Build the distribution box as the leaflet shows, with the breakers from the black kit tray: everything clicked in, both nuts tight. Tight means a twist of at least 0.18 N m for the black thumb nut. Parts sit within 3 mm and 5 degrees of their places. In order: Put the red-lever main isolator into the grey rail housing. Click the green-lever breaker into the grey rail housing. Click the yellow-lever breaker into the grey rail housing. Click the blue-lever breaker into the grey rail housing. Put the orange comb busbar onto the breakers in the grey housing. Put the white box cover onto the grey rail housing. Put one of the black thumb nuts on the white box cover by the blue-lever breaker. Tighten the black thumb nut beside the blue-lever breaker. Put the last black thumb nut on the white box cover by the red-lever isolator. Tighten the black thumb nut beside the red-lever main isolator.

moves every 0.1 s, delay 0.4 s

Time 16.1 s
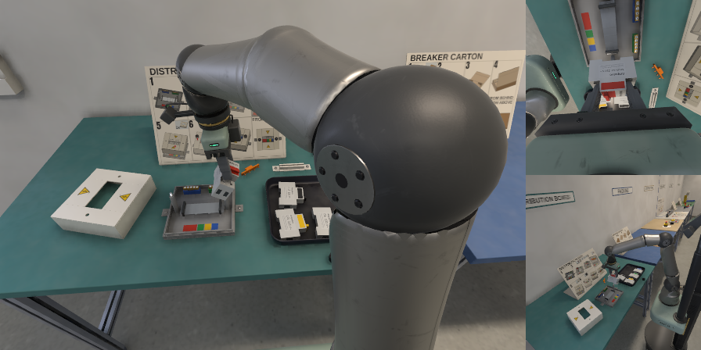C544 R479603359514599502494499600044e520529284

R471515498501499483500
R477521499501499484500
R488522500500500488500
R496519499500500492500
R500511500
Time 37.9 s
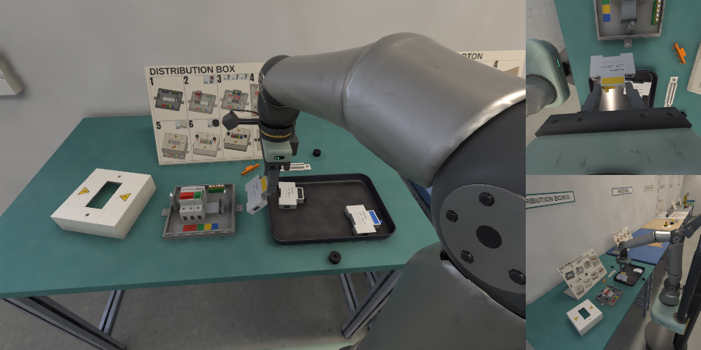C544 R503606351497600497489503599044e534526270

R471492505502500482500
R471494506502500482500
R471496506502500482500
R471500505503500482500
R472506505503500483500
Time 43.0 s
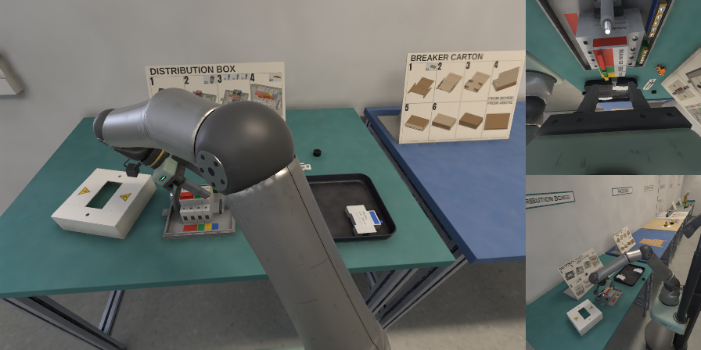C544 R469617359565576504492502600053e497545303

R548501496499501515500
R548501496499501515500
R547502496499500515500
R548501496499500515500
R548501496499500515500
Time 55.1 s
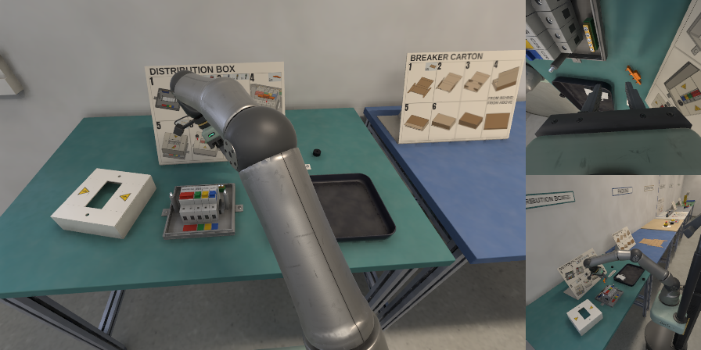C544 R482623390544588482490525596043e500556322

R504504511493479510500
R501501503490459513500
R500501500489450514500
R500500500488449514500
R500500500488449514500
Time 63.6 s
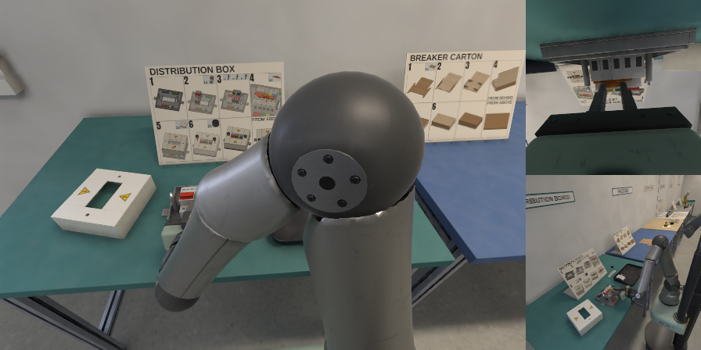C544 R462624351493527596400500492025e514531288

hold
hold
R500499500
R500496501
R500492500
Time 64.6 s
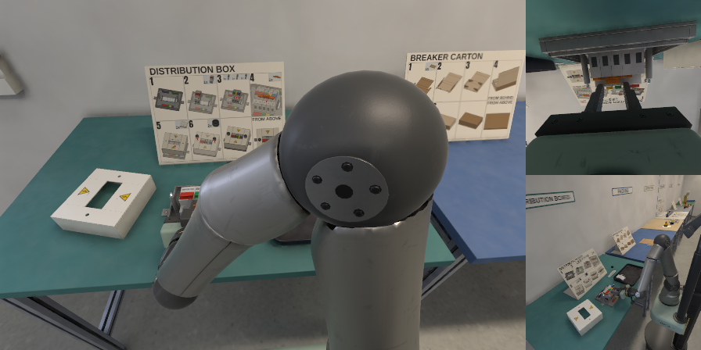C544 R463622351493528596400500493035e516530285

hold
R499499500500499500503
R495492500498496499500
R489484499495491498500
R479484498493487498500
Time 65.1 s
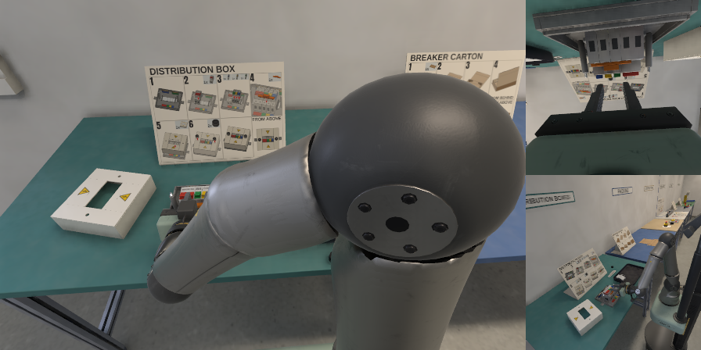C544 R463616351493528596400499492035e520528279

R469490499492485498504
R464495499492484498500
R464497498493483498500
R464499497493482498500
R464501497493482498505
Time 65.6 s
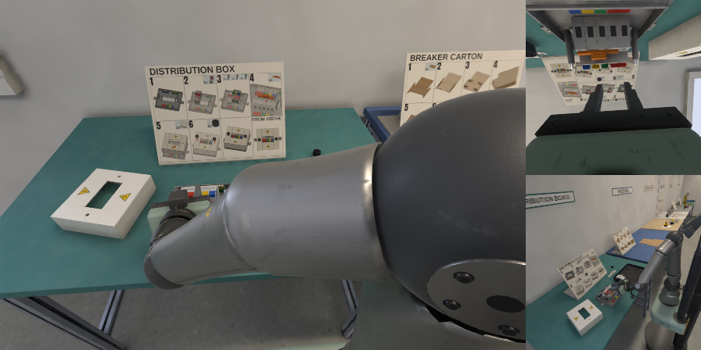C544 R457611350482534592402501480038e526526270

R464501497493482498500
R464501497494482499500
R464500497494482499500
R464500496494482499505
R464500496494482500500
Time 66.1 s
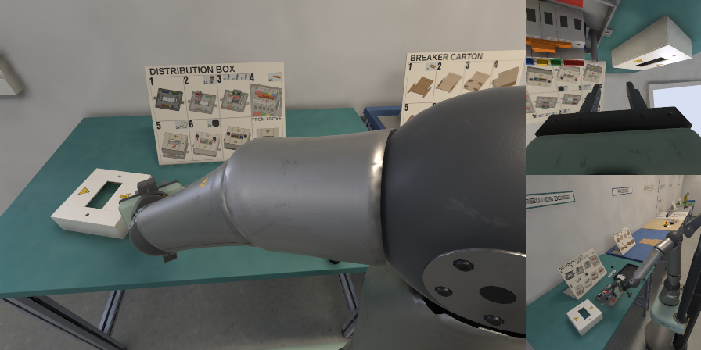C544 R437609349456547576413500450047e526526271

R465500496495482500500
R465499496495482501500
R464500496495482501505
R465503497495482502500
R467506495496483502500
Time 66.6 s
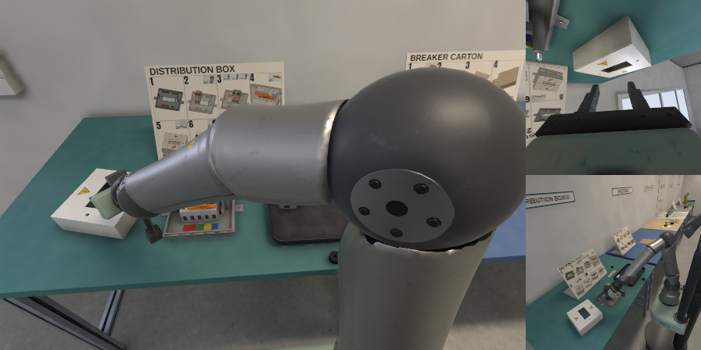C544 R416610347434557549437494422052e523528280

R478511498497486502500
R486515497501487501500
R494511500517482498500
R498504499534473494500
R500500499543469493500
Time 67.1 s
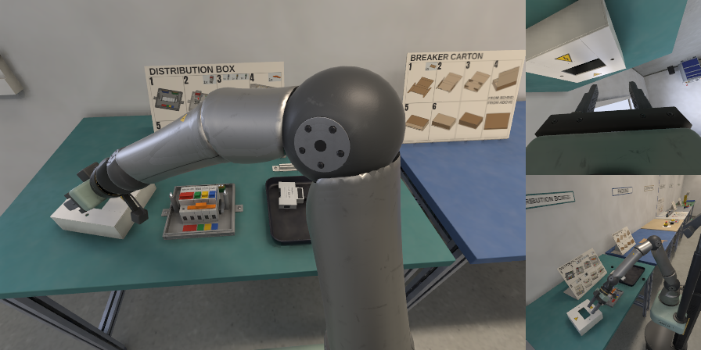C544 R398612344421558520466486407057e518535298

R500500500544469493500e502501503
R501500501544469493500
R500499499544469493500e500499499
R501500501544469493500
R499500498544469492500e499500499
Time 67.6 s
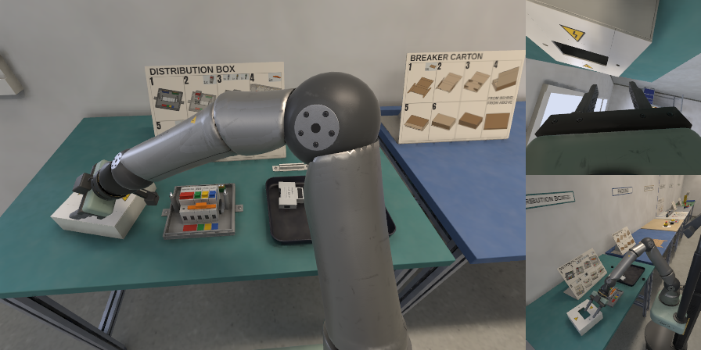C544 R395616344419557513511537408057e519540310

R500501501544469492500e498499498
R499500499544469493500e499499498
R500500501544469493500
R501500501544469493500e501500500
R500499501544469493500
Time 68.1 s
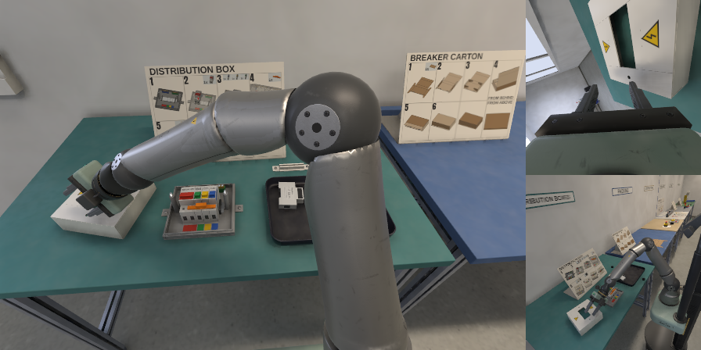C544 R395616344419558513556582484057e519540310

R500500499544469492500e500500500
R500501500544469492500e500500500
R500500499541470493500e500500500
R500500501525482496500
R500499501509494499500
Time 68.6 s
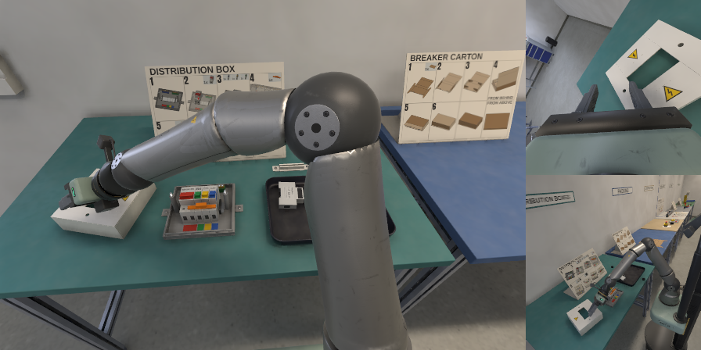C544 R395615344419557513545546577057e519540310

R500500500
hold
hold
hold
R495501504498505498503
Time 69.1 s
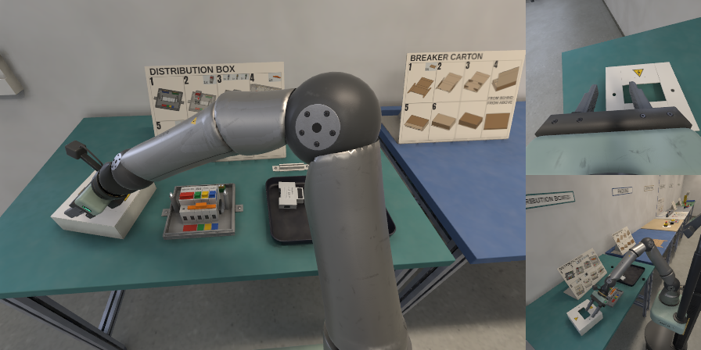C544 R395615344419557513516499599057e519540310

R491502507497511496504
R492500506498513495500
R496500506498513496500
R497499505498513497500
R497500505498513497500
R497500505498513496500
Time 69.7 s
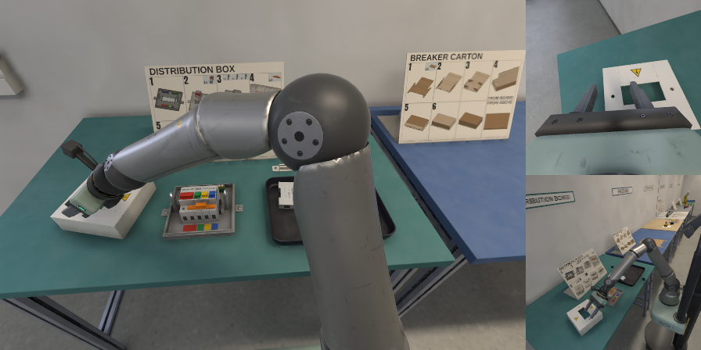C544 R394616345421559517521501598061e513539304

R497501506499515496504
R497501506499516497500e470507465
R496501507499517497504
R497502508499519497500
R496501506500519497500e460524456
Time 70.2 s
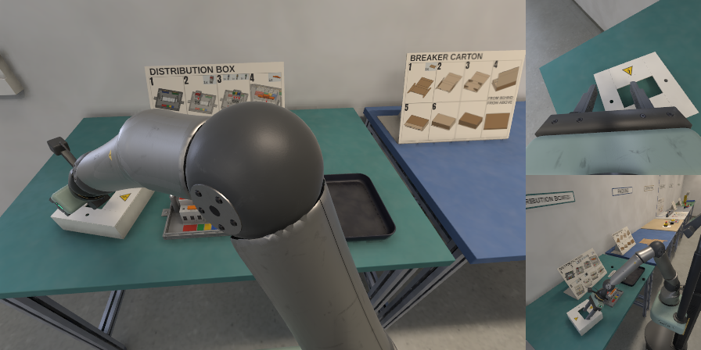C544 R391616349433566533546503589061e498536285

R496500507501519498500e458531456
R495499506501518498503e459536459
R497500507501518498500e460542464
R497500507502519499500e462546470
R496500506503519500500e465549476
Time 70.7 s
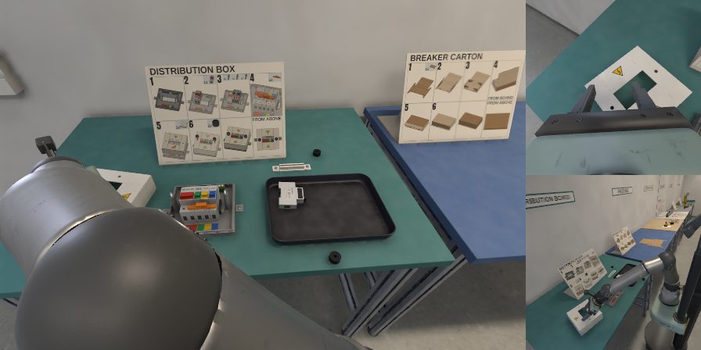C544 R389617352451571551573502569067e480544264

R496499505504518500504e471546486
R496500506504518500500
R497500507504518500500
R498500507504518500500e479542505
R497500506505518501503e481541510
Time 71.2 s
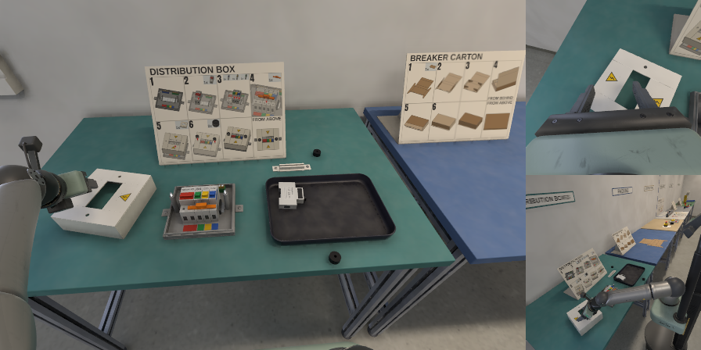C544 R387616355473570566592499539070e459567246

R496500505506517501500e486532515
R497498506506516501500e488526521
R495498506505514501500e491523524
R495500505504510501500e493517522
Re497509512
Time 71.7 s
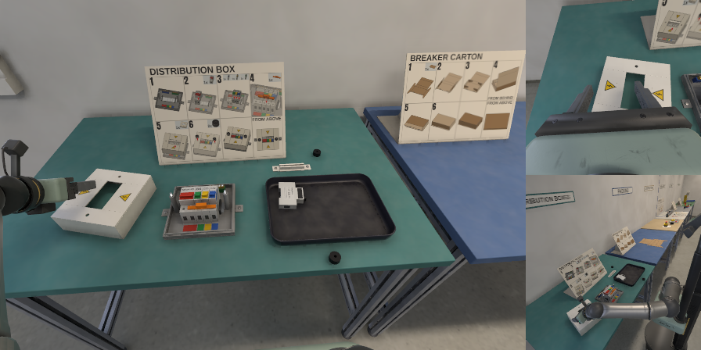C544 R385616358497564577600498506077e448589247

hold
R500499500500500500500
hold
hold
R500508504
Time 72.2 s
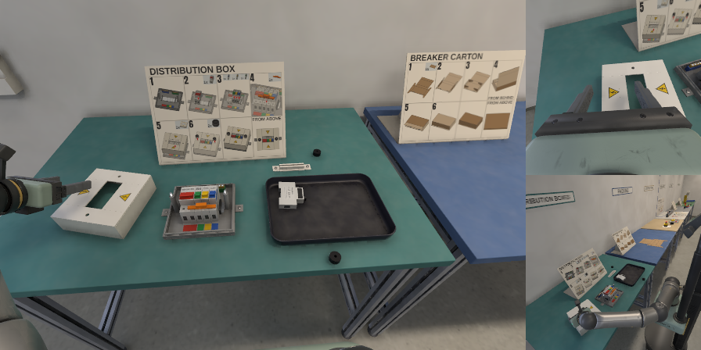C544 R383615361513558581599500484077e444599257

R501516507
R501518508
R501515506501500500500
R501514505
R500512504
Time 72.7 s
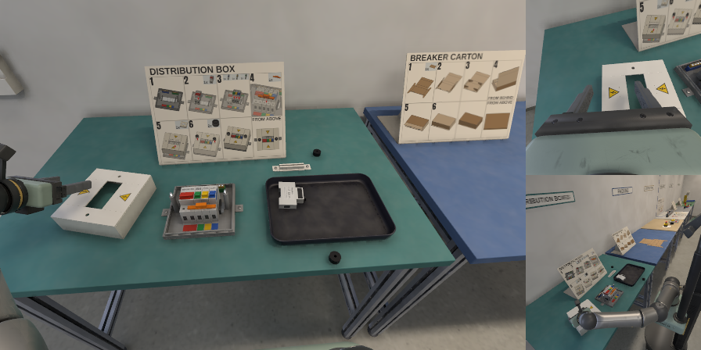C544 R383616361513558581599500484077e444600257

R500507503
R500503501
hold
hold
R500500500500500500474
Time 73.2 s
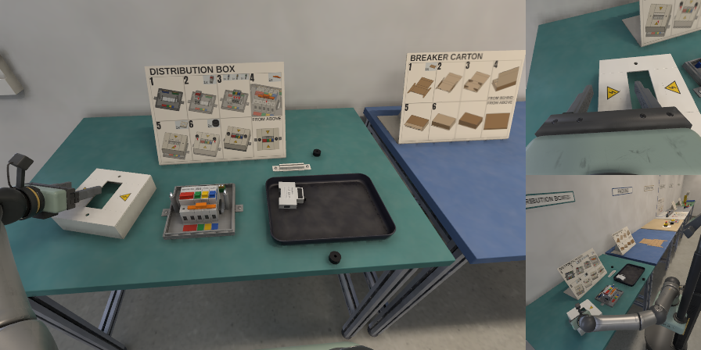C544 R383625365513557581599500484077e443604258

hold
hold
hold
hold
hold
